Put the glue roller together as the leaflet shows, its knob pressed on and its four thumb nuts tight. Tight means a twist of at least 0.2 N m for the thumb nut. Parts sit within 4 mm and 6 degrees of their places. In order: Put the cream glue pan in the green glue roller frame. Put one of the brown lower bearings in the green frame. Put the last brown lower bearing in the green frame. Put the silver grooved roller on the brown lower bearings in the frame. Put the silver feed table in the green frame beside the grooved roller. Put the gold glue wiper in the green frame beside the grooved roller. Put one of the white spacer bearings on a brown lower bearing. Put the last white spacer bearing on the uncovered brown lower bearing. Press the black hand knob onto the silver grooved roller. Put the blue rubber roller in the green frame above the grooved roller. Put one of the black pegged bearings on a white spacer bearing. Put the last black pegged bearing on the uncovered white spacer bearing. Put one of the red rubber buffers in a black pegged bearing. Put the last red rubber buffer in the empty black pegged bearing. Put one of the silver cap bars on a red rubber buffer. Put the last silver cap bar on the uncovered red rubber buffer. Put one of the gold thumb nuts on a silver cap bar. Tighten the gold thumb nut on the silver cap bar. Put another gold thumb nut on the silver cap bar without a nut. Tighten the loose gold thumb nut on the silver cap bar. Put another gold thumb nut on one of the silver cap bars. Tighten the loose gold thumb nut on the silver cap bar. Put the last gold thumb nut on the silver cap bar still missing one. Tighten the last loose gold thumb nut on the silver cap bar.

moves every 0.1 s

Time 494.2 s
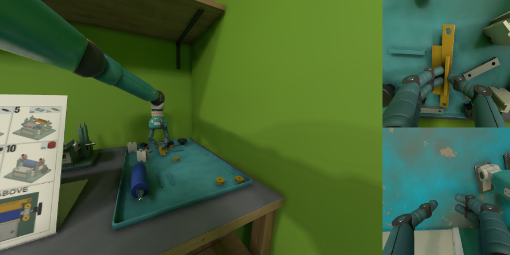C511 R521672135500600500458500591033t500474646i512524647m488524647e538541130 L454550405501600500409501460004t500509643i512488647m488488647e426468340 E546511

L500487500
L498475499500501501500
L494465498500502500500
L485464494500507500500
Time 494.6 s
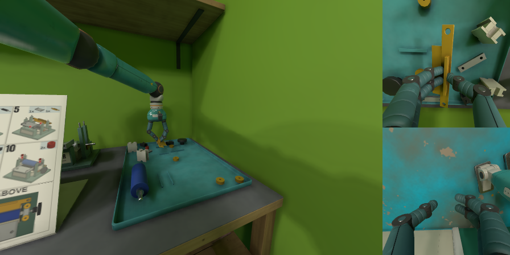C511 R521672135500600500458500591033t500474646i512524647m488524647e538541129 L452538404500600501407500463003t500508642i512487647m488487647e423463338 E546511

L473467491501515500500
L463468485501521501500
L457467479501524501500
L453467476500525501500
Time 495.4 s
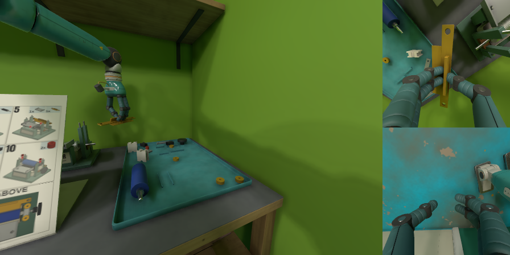C511 R521672135500600500458500591033t500474646i512524647m488524647e538541129 L412510387498600505406496534003t500508642i512487647m488487647e392443316 E546511

L441478487500528502500e479492473
L438485491500526502500
L435491496500523502500
L434497501500523502500
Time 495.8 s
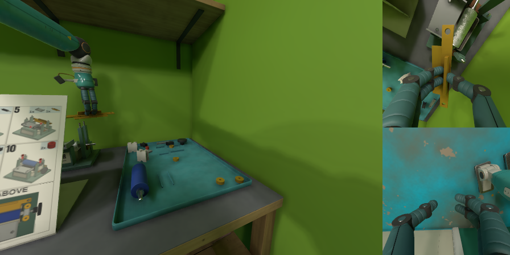C511 R521672135500600500458500591033t500474646i512524647m488524647e538541129 L385505384497600506425494566003t500508642i512487647m488487647e385440306 E546511

L436500505501524503500
L441502506501524503500
L447502505500523503500
L459504503501518502500
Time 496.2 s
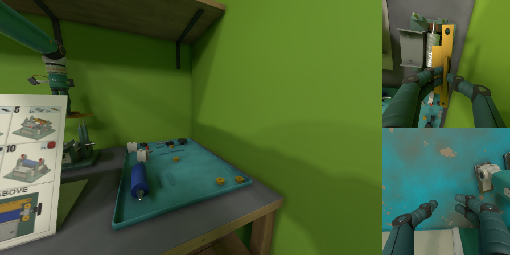C511 R521672134500600500458500591033t500474646i512524647m488524647e538541129 L360506386497600507452492587003t500507642i512487647m488487647e387444310 E546511

L474508501501509502500
L487509500
L496505500500501501500
hold
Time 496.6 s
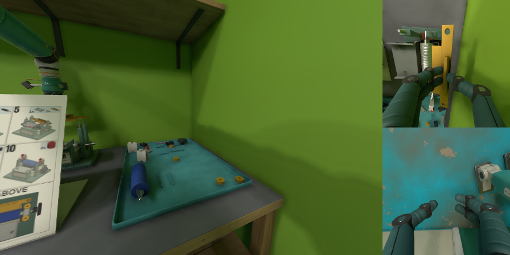C511 R521672134500600500458500591033t500474646i512524647m488524647e538541129 L355509386496600508457491590003t500507642i512487647m488487647e388446313 E546511

hold
hold
L500506500498499499500
L501513500497499499500
L503517501496500499500
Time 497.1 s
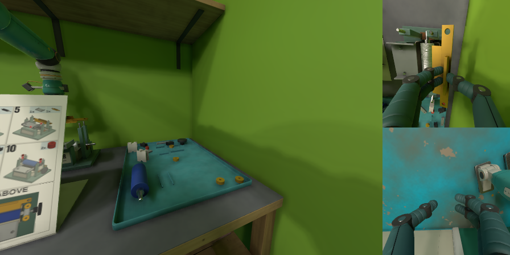C511 R521672134500600500458500591033t500474646i512524647m488524647e538541129 L355512386497600506456493590003t500507642i512487647m488487647e390447315 E546511

L501518499496500499500
L500522499497500499500
L499525499497500499500
L499527500497500499500
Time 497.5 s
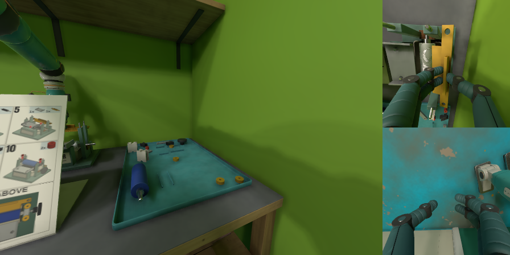C511 R521672135500600500458500591033t500474646i512524647m488524647e538541129 L356522385499600501456499590003t500507642i512487647m488487647e395452322 E546511

L499526500498500499500
L500521501
L500515501499500500500
L500507500
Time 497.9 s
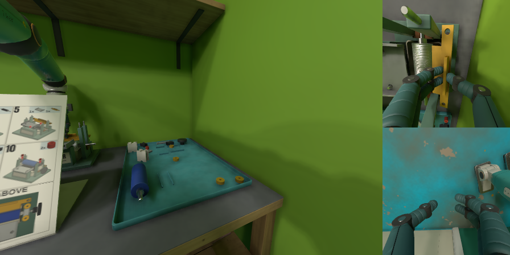C511 R521672135500600500458500591033t500474646i512524647m488524647e538541129 L355531385500600498456501590003t500507642i512487647m488487647e398460326 E546511

hold
L500499500
hold
hold
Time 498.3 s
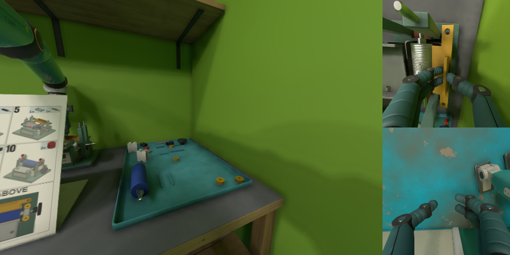C511 R521672135500600500458500591033t500474646i512524647m488524647e538541129 L355532385499600498456502590003t500507642i512487647m488487647e398461326 E546511

L501501500500500499500
L501504500501500498500
L501505500
L502505500
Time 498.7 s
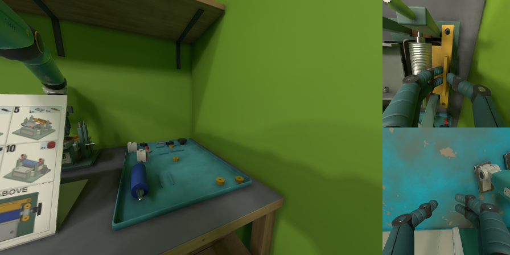C511 R521672134500600500458500591033t500474646i512524647m488524647e538541129 L356534385501600499456502590003t500507642i512487647m488487647e398462326 E546511

L502505501
L500504501
L501505501
L501505500
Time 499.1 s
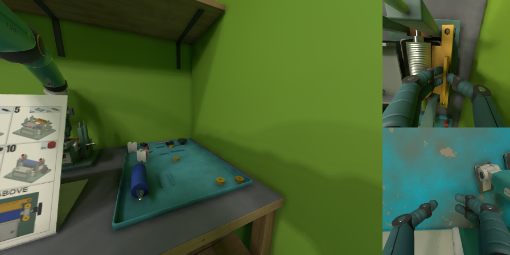C511 R521672134500600500458500591033t500474646i512524647m488524647e538541129 L356536386501600499456502590003t500507642i512487647m488487647e398464327 E546511

L501503500
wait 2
L501501500i500524487m500524487
Lt500485492i500518491m500518491
Lt500499499i500506496m500506496
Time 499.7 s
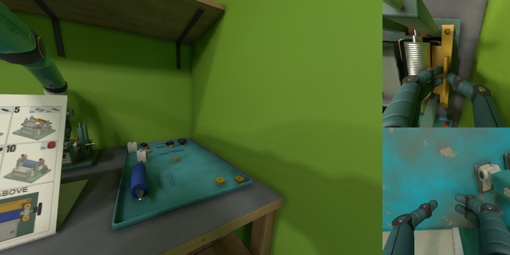C511 R521672135500600500458500591033t500474646i512524647m488524647e538541129 L356537386501600499456501590003t500507642i512487647m488487647e398464327 E546511

Lt500508503i500498499m500498499
Lt500510503i500497499m500497499
Lt500510503i500496500
Lt500505502
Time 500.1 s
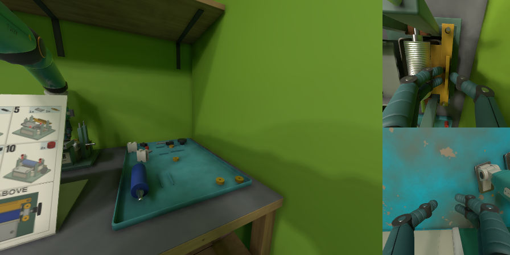C511 R521672134500600500458500591033t500474646i512524647m488524647e538541129 L356537386501600499456502590014t500517645i512485646m488485646e398464327 E546511

Lt500501501
L500498500t500499500
L501490500
L501481500
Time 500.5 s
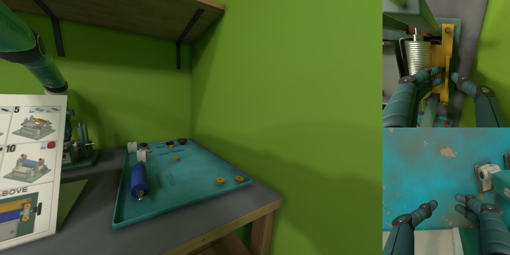C511 R521672134500600500458500591033t500474646i512524647m488524647e538541129 L356536386501600499456502590017t500518646i512483646m488484646e398463327 E546511

L500475500i500501500
L499473501
L498472500
L499472499
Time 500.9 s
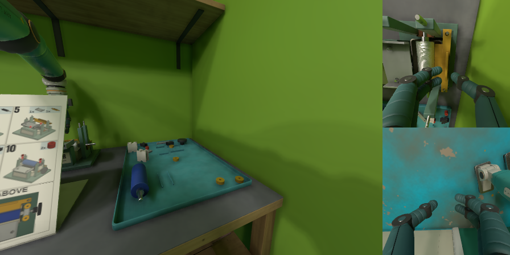C511 R521672134500600500458500591033t500474646i512524647m488524647e538541129 L356524386501600499456501590016t500518646i512484646m488484646e397458325 E546511

L504470499
L511470499
L521475498
L529479496500501500500e482474476
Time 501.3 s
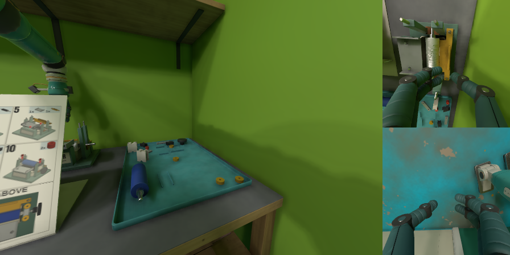C511 R521672135500600500458500591033t500474646i512524647m488524647e538541129 L361512385502600499456502590016t500518646i512484646m488484646e393449319 E546511

L540480496500502500500
L559477495500503501500
L568483499501504500500
L563498504500503500500
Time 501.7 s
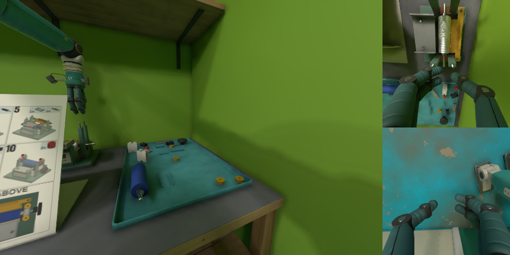C511 R521672135500600500458500591033t500474646i512524647m488524647e538541130 L383504384500600500460500591016t500518646i512484646m488484646e388440310 E546511

L558515512500503499500
L555530519500503499500
L550539524500503500500
L545543527500503500500
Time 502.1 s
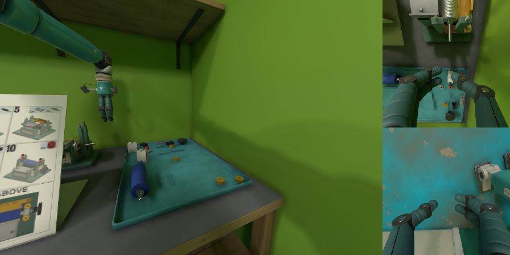C511 R521672134500600500458500591033t500474646i512524647m488524647e538541129 L406515392500600500464500593016t500518646i512484646m488484646e395445319 E546511

L538544525
L531543522501502499500
L521536515
L510528508
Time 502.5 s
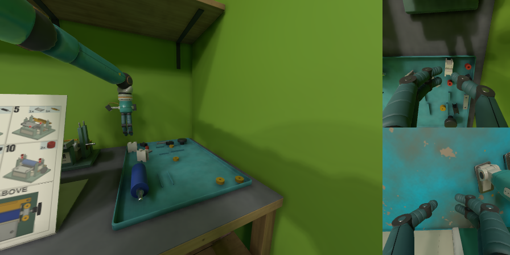C511 R521672134500600500458500591033t500474646i512524647m488524647e538541129 L420533401501600500466501594016t500518646i512484646m488484646e405457330 E546511

L502517503
hold
L500501500
L500500500
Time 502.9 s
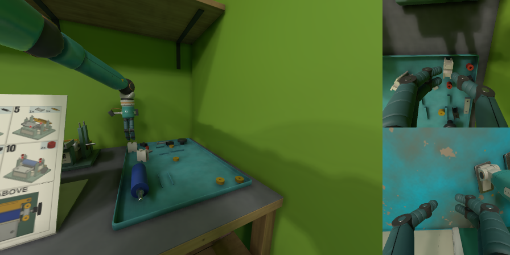C511 R522672135500600500458500591033t500474646i512524647m488524647e539541129 L421537402501600500466500594016t500518646i512484646m488484646e406459331 E546511

hold
hold
L500507502500501501500t500505500i500494500m500495500
L500514504500502501500t500508500i500492500m500492500
L500518504
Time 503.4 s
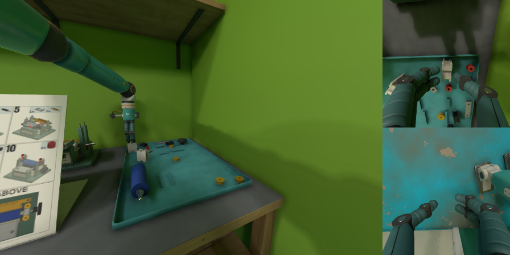C511 R521672134500600500458500591033t500474646i512524647m488524647e538541129 L421541403500600500468500595027t500523646i512479646m488479646e408461332 E546511

L500517504i500496500
L500514502
L501510501
hold
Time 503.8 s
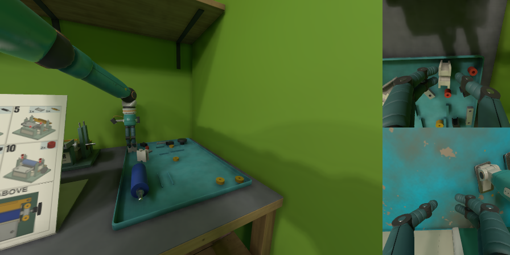C511 R521672135500600500458500591033t500474646i512524647m488524647e538541129 L421547404500600500468500595032t500526646i512476646m488476646e410464334 E546511

L500501500
hold
hold
Lt500495500i500504500m500504500
Lt500494500i500505500
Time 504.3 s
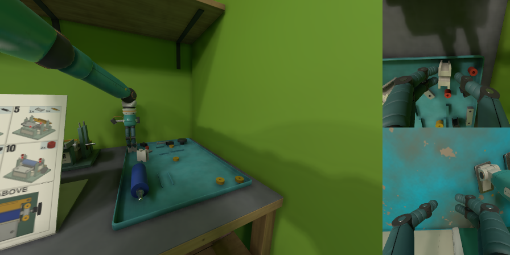C511 R521672135500600500458500591033t500474646i512524647m488524647e538541129 L421547404500600500468500595028t500523646i512478646m488478646e410465334 E546511

Lt500494500m500504500
Lt500494500i500505500m500504500
Lt500494500i500505500m500504500
Lt500494500i500505500m500504500
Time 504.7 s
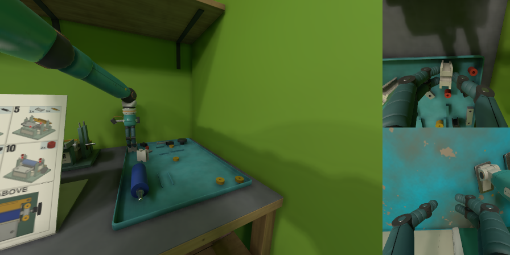C511 R521672135500600500458500591033t500474646i512524647m488524647e538541129 L421547404500600500468500595019t500517646i512482647m488482647e410465334 E546511

Lt500494498i500504499m500504499
Lt500483492i500513495m500512495
Lt500473485i500521490m500520491
Lt500471483i500524489m500523490
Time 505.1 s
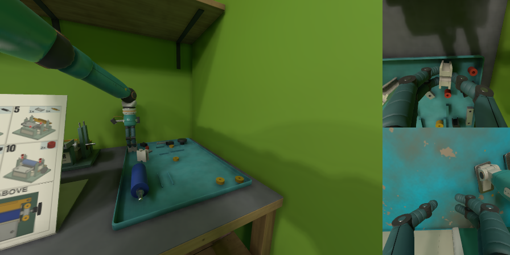C511 R521672134500600500458500591033t500474646i512524647m488524647e538541129 L421547404500600500468500595015t500515645i512483647m488482646e410465334 E546511

Lt500471484i500525489m500524490
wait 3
L500498500
L501490500
L501480500500499500500e499487498
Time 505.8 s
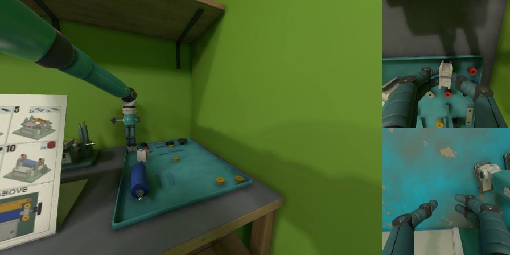C511 R521672134500600500458500591033t500474646i512524647m488524647e538541129 L421545404500600500468500595015t500515645i512483647m488482646e410464333 E546511

L500471499
L498466498500498500500
L492464495500493501500
L486463492499488500500
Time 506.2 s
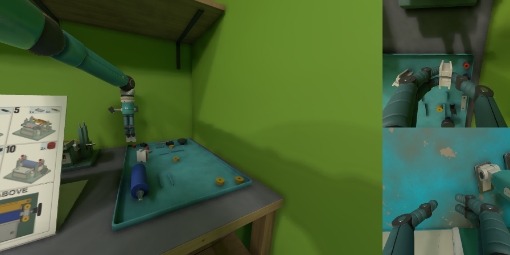C511 R521672134500600500458500591033t500474646i512524647m488524647e538541130 L420532403499600500463499593015t500515645i512483647m488482646e406457331 E546511

L477461488499479500500
L471460485500473500500
L465457483500471500500
L460456482500471500500
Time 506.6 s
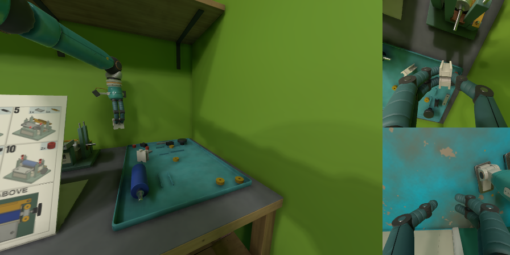C511 R521672135500600500458500591033t500474646i512524647m488524647e538541130 L407514396499600500432500573015t500515645i512483647m488483646e398448323 E546511

L455462479500471500500
L451471475499471500500
L447480474499469500500
L443486475500467500500e484491477
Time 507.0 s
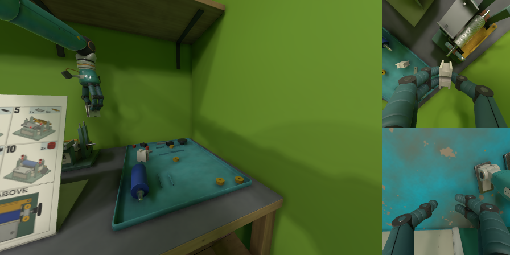C511 R521672134500600500458500591033t500474646i512524647m488524647e538541130 L386500386500600500407500536015t500515645i512483647m488483646e389440312 E546511

L443492475500467500500e486494479
L444497474500469500500e489495482
L444500474500470500500e491496486
L446501474500471500500e492500490
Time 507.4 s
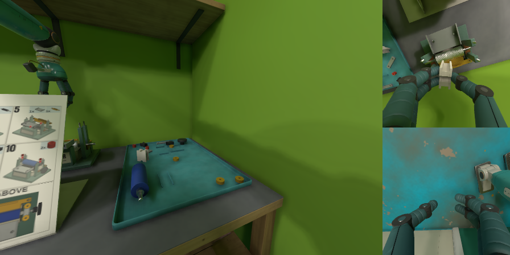C511 R521672134500600500458500591033t500474646i512524647m488524647e538541129 L362498375500600500401500488015t500515645i512483647m488482646e384438303 E546511

L454501477500473500500
L463503480499477501500
L476507487499486501500
L487511492
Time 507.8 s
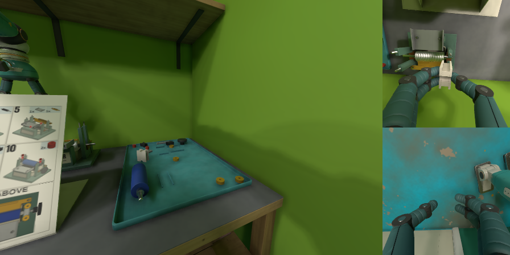C511 R521672135500600500458500591033t500474646i512524647m488524647e538541129 L345500366500600499410500456015t500515645i512483647m488482646e382439301 E546511

L495508497
hold
L500500500
hold
hold
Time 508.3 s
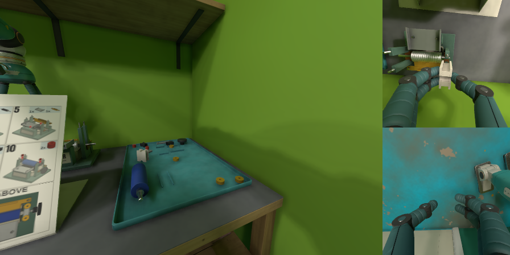C511 R521672135500600500458500591033t500474646i512524647m488524647e538541129 L344502365500600499410499456015t500515645i512483647m488482646e382439301 E546511

hold
L499506500501499498500
L497512499502499497500
L498514500502499497500
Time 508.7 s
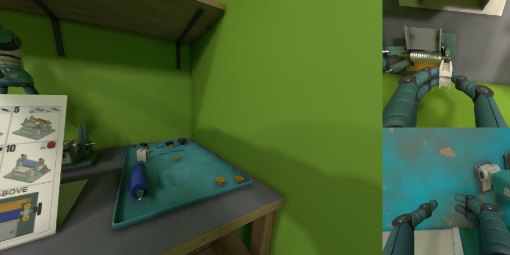C511 R521672134500600500458500591033t500474646i512524647m488524647e538541129 L343505365502600501411502455015t500515645i512483647m488482646e381441301 E546511

L499514500t500473485i500525488m500524489
L500513501
L500511501
L500506501
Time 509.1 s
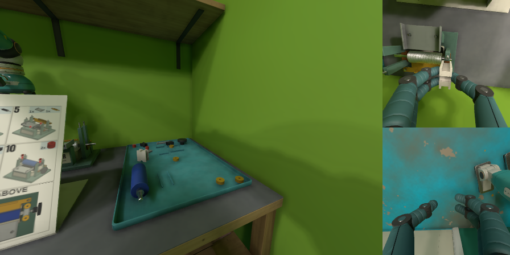C511 R521672134500600500458500591033t500474646i512524647m488524647e538541129 L343510365503600502411504455015t500515645i512483646m488483646e381442302 E546511

L500502500
L500500500501500500500
hold
hold
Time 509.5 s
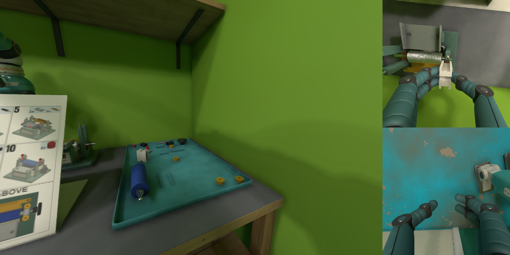C511 R521672135500600500458500591033t500474646i512524647m488524647e538541129 L343511365504600502411504455015t500515645i512483646m488483646e381442301 E546511

L500502498
L501504497499500500500
L501506497
L500511498
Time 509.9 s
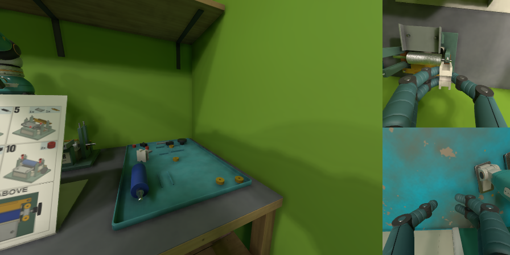C511 R521672135500600500458500591033t500474646i512524647m488524647e538541130 L343512364504600502411504455015t500515645i512483646m488483645e380442301 E546511

L499519499
L499527501t500472484i500524489m500523491
L498532503e499512506
L497536504
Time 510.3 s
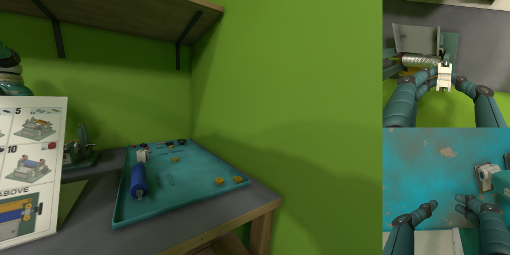C511 R521672135500600500458500591033t500474646i512524647m488524647e538541130 L343518364504600503411505455015t500513643i512482645m488482645e379444302 E546511

L498541504
L498536503
L501529502499501500500
L497513501t500491496i500517494m500509497
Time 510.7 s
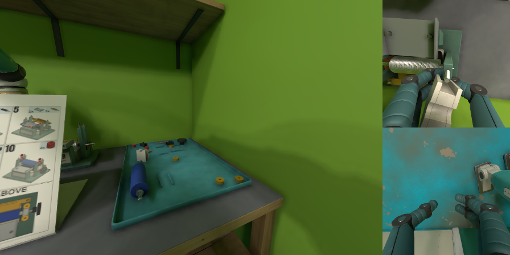C511 R521672135500600500458500591033t500474646i512524647m488524647e538541130 L344529364504600502411505455000t500496636i512492642m488497640e380448304 E546511

L496508500i500516494
Lt500491496m500509497
L495505500t500490495i500517493m500510496
Lm500511496
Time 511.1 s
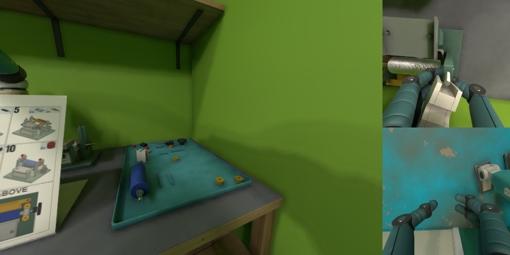C511 R521672135500600500458500591033t500474646i512524647m488524647e538541130 L344530365504600502411505455000t500496637i512492644m488496641e380448305 E546511

Lt500490494i500518493
Lt500489493i500518492m500512495
L496503500
L496502500i500519492m500512495
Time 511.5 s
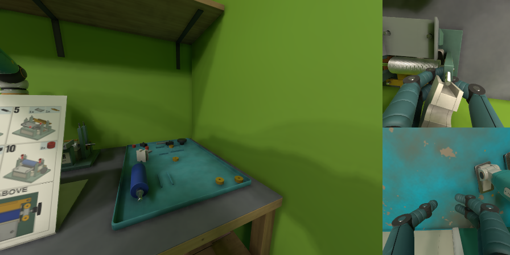C511 R521672135500600500458500591033t500474646i512524647m488524647e538541130 L344530365504600502411504455000t500496637i512492644m488497642e380448305 E546511

L496501500
L496499500
L496499500t500488493i500519491m500513495
L496498500m500513494
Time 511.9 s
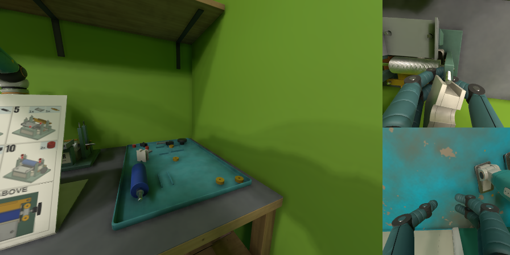C511 R521672135500600500458500591033t500474646i512524647m488524647e538541129 L344529364504600501411504455000t500496638i512492645m488497643e381448304 E546511

Lt500487492i500520490m500514494
Lm500514493
Lt500487491i500521490m500515493
Lt500486491
Lt500488493i500519491m500513494
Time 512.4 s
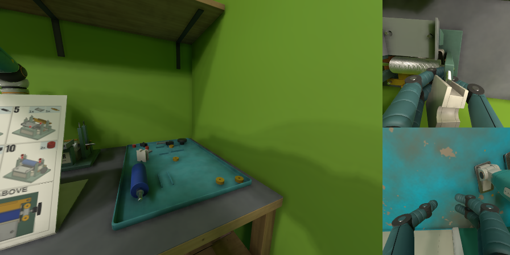C511 R521672135500600500458500591033t500474646i512524647m488524647e538541129 L344529364504600501411504455000t500495639i512493646m488497643e381447304 E546511

Lt500491495i500517492m500510495
Lt500493496i500515493m500509496
Lt500495497i500514494m500508497
Lt500496498i500513495m500507498
Li500512495m500506498
